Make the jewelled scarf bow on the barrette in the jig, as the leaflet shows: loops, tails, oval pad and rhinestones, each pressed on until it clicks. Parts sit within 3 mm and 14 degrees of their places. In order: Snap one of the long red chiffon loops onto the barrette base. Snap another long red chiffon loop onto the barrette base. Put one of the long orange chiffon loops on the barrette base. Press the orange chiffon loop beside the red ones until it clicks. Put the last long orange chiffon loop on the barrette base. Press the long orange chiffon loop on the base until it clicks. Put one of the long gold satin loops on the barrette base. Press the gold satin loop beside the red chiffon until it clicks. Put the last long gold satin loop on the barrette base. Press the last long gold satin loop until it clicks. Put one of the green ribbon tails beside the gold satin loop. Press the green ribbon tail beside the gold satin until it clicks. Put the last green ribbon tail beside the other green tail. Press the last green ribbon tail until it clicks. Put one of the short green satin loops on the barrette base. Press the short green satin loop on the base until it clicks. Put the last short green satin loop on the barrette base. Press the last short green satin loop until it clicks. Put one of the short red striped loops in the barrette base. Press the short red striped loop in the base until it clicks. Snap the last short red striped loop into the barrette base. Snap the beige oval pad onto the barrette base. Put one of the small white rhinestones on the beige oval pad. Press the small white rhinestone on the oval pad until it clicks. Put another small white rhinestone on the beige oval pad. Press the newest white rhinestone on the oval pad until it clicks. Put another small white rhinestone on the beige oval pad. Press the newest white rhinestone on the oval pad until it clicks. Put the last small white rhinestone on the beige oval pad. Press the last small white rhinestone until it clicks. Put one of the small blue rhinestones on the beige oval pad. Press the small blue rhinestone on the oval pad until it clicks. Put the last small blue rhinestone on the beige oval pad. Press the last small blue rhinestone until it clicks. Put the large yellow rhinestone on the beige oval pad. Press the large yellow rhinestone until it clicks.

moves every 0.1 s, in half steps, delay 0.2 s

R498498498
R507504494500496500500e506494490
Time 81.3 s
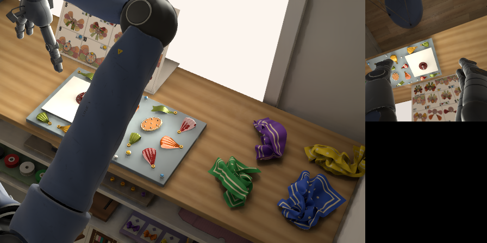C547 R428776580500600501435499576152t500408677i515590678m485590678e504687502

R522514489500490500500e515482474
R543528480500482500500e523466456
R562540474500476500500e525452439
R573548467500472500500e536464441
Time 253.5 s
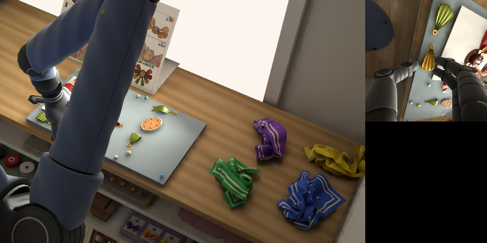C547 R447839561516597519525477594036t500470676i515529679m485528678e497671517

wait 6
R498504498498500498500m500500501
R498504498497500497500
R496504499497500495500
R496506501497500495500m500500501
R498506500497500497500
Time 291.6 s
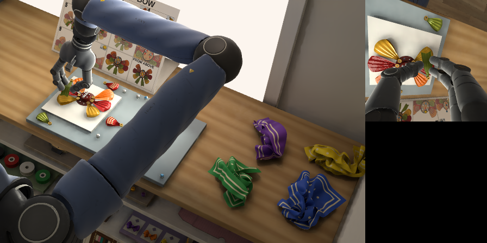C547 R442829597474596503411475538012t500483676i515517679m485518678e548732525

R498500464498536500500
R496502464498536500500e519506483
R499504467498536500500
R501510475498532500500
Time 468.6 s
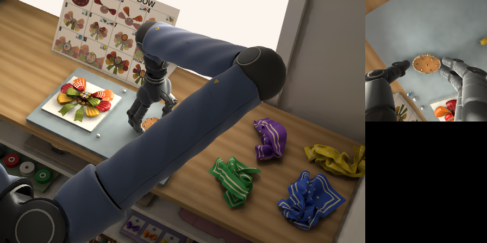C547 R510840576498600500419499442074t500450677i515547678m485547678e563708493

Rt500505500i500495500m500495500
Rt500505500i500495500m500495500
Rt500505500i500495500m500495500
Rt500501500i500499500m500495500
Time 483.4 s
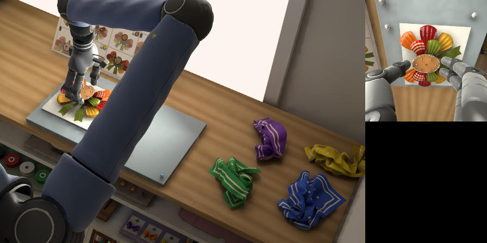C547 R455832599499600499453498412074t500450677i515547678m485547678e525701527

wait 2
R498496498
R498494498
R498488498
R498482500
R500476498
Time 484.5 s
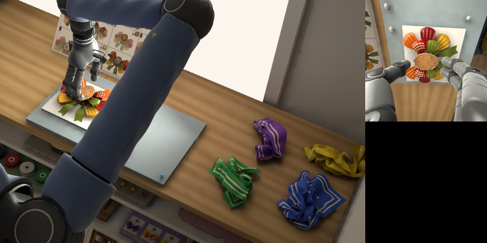C547 R455826599499600499453499412074t500451677i515547678m485547678e524697524

hold
hold
R498498500
hold
hold
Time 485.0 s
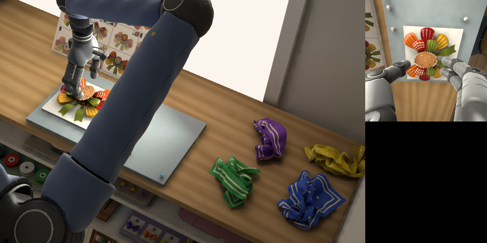C547 R455825599499600499453498412074t500451677i515547678m485547678e524696524

hold
R501498487t500508500i500492500m500492500
R504500472t500512500i500488500m500488500
R510500455t500512500i500488500m500488500
R516500443t500512500i500488500m500488500
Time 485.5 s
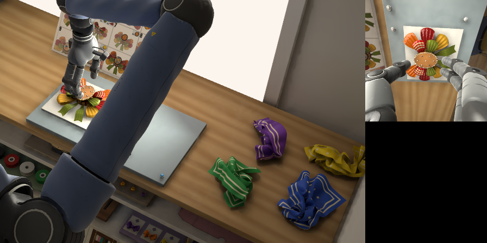C547 R455825597499600499453499412067t500454677i515544678m485544678e526696523

R517502439498502500500t500501500i500499500m500499500
R519502436t500504499i500496499m500496499e538498467
R519502436t500505500i500495500m500495500
R519500438t500504499i500496499m500497499
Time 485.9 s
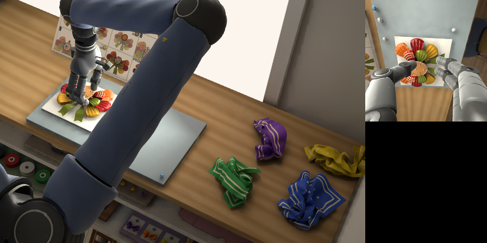C547 R459825585499600499452498412046t500465677i515534678m485533678e534695516

R517502439t500502500i500498500m500498500
R517506439498500500500t500501500i500499500m500499500
R516516443t500503500i500497500m500497500e533508474
R513528450t500500501i500499500m500500501
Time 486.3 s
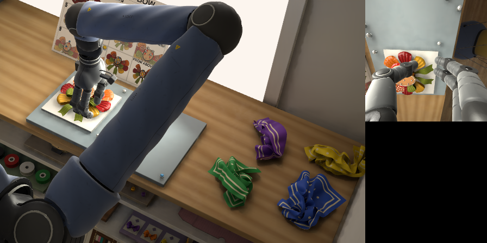C547 R464826572499600499452498412038t500469676i515530678m485530678e542695508

R506536464t500503500i500497500m500498500
R501536477t500501500i500499500m500499500
R499526488t500504499i500497500m500497499
R500516492t500499500i500501500m500499500
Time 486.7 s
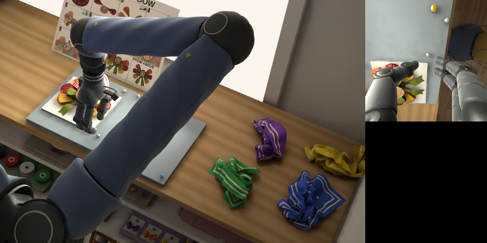C547 R466833563499600498452498412034t500471676i515527678m485528678e546698507

hold
hold
R498498498m500501500
hold
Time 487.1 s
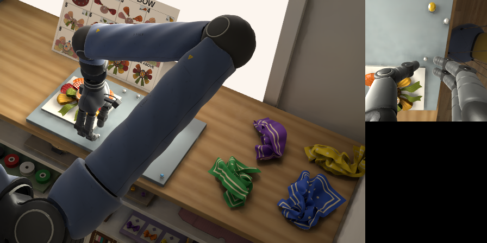C547 R467836561499600498452497412034t500471676i515528678m485527678e547700507

R498498498
hold
Rt500501500i500498500m500498500
Rm500496499
hold
Ri500498501m500496499
Rm500496499
Rm500496499
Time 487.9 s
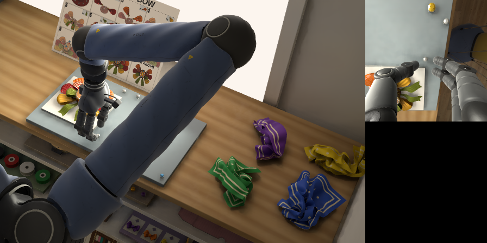C547 R467836561499600498452497412031t500472676i515526678m485524677e547700507

Ri500497500m500496499
Rm500496499
Ri500497500m500496499
Ri500497499m500496498
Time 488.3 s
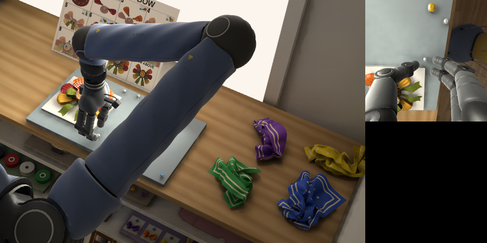C547 R467836561499600498452497412028t500472676i515524679m485520676e547700507

Rm500496498
Rm500496498
Rm500496498
Rm500496498
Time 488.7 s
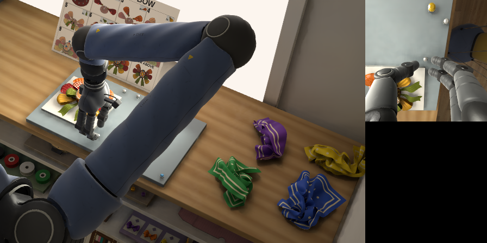C547 R467836561499600498452497412024t500472676i515521678m485515674e547700507

Rm500496498
Rm500496498
Rm500496498
Rm500496498
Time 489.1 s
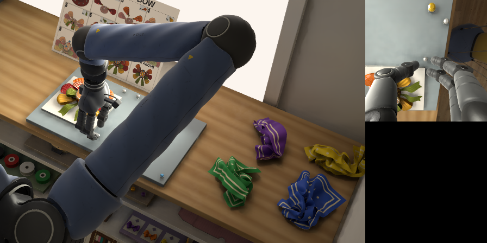C547 R467836561499600498452497412022t500472676i515521678m485511672e547700507

Rm500496498
Rm500496498
Rm500496498
Rm500496498
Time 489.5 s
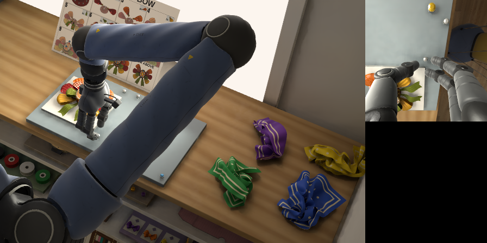C547 R467836561499600498452497412019t500472676i515521678m485506669e547700507

Rm500496498
Rm500496498
hold
Rm500497498
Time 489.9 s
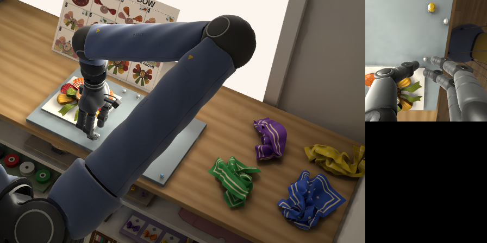C547 R467836561499600498452497412017t500472676i515521678m485502667e547700507

Rm500497498
Rm500497498
Rm500497498
R498500500m500497498
R498504502m500497497e500502500
R498506500m500497497
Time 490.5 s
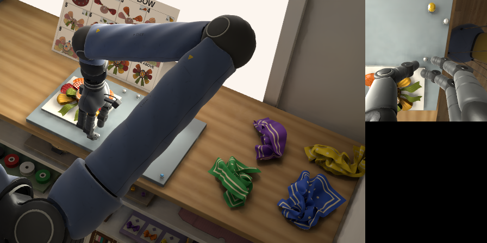C547 R467836561499600498452497412014t500472676i515521678m485497664e547700507

R498506500m500497497
R498508500m500497497
R498508500m500497497
R498506498m500497497
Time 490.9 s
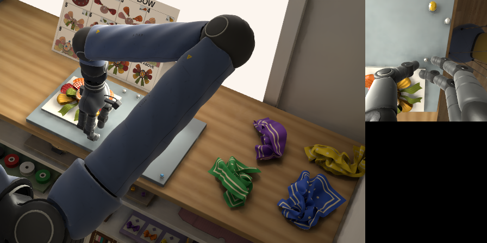C547 R467838562499600498452497412013t500472676i515521678m485493661e546701508

R496506499m500497497
R498504498m500497497
R498502498m500497497
R498500498m500497497
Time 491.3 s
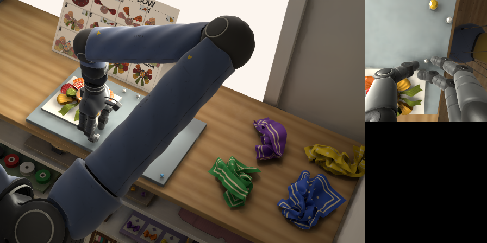C547 R467840562499600498452497412011t500472676i515521678m485490657e547702509

R496500501m500497497
Rm500497497
Rm500497497
Rm500497497
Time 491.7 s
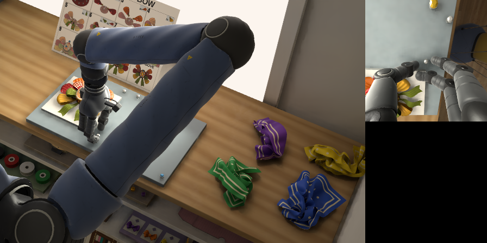C547 R467840562499600498452497412009t500472676i515521678m485487654e547702509

Rt500501501m500497497
Rm500497497
Rt500502500m500497497
Rt500504499i500498500m500497497
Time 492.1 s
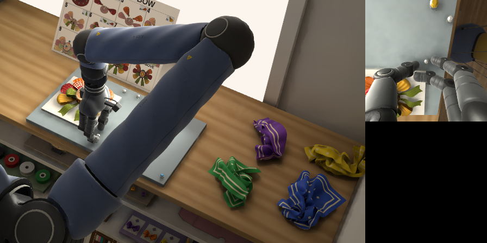C547 R467840562499600498452498412007t500472677i515521678m485483650e547702509

hold
Rt500503499m500498497
Rt500502500
Rt500502500
